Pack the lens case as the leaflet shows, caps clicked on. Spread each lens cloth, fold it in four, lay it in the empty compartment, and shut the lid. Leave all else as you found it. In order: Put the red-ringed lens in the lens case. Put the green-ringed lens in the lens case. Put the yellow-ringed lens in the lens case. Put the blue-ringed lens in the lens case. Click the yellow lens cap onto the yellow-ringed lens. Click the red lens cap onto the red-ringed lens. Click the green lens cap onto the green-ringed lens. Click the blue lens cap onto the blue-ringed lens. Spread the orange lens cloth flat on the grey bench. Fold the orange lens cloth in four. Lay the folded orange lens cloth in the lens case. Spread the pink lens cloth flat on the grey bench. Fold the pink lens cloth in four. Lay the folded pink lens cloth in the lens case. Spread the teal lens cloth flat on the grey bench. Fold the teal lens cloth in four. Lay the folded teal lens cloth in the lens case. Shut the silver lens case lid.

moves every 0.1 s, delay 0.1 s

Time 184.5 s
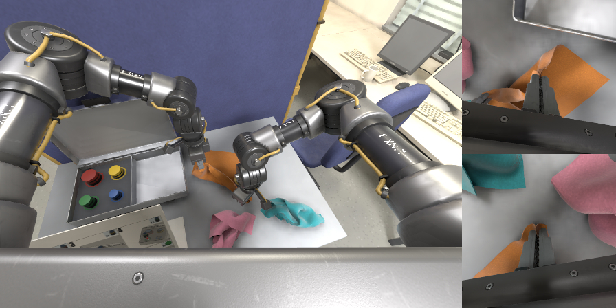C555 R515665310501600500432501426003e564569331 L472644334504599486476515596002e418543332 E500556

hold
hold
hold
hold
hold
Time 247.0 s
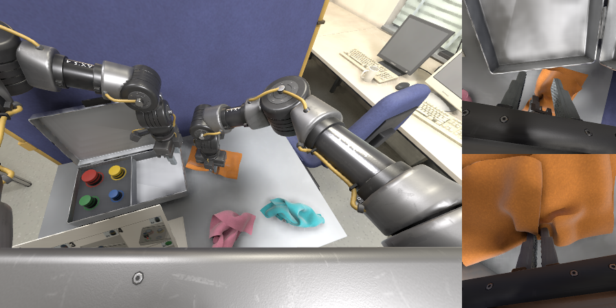C555 R482665342500600500598500480008e531564326 L449636340499600500506500600040e398536326 E500556

R501500499500500500508
R501501499
R500501500
hold
R499501500500500500508
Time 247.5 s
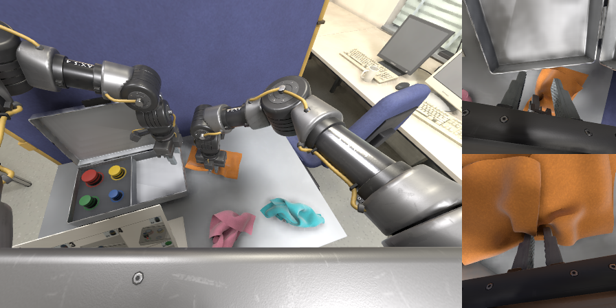C555 R482665342500600500598500480015e531564326 L449636340499600500506500600040e398536326 E500556

hold
R500501500500500500509
hold
R500501500500500500508
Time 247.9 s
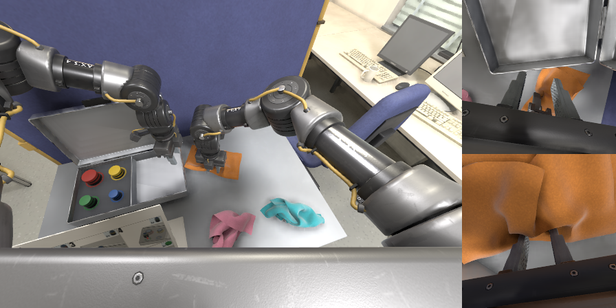C555 R482665342500600500598500480032e532564326 L449636340499600500506500600040e398536326 E500556

hold
R500501499500500500504
R500500499
R500499500499500500503
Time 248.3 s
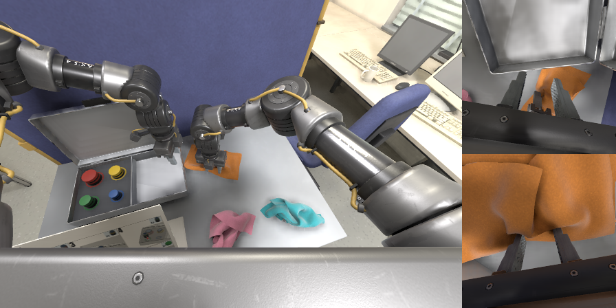C555 R482665341500600500598500480043e532564326 L449636340499600500506500600040e398536326 E500556

R500495500
R500490501
R500486501
R501484503500500500504
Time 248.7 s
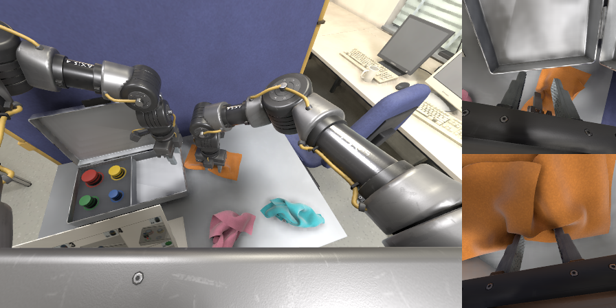C555 R482662342500600500598500480046e532562326 L449636339499600500506500600040e398536326 E500556

R501481506
R502478511
R503481516
R504485522500500499504
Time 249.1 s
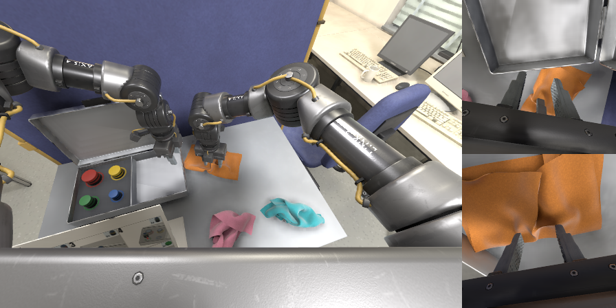C555 R482654346500600500598500480050e533556327 L449636340499600500506500600040e398536326 E500556

R504491525
R504495529500500500503
R504498530
R504498531
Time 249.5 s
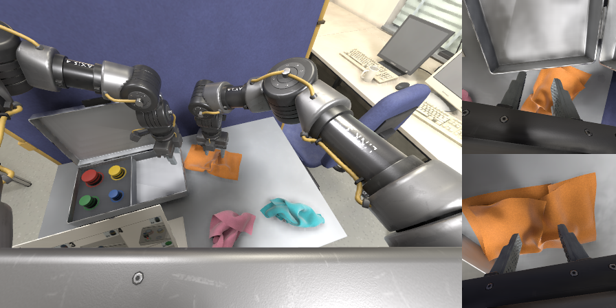C555 R484652356500600499598500480057e530556326 L449636340499600500506500600040e398536326 E500556

R505498531
R505498529501500500503
R504498523e485502492
R503499515e489498496
